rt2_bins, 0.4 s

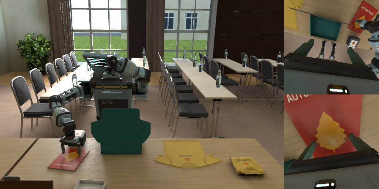R 595 -255 31, 0 0 -100, -19 -98 0, 110. L 497 38 473, 0 0 -100, 0 -100 0, 110. Base. Camera 2166 221 941, -96 2 -29, 1 100 1

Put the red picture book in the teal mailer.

0 128 128 123 128 128 128 0 128 128 128 128 128 128 0 128 128 128
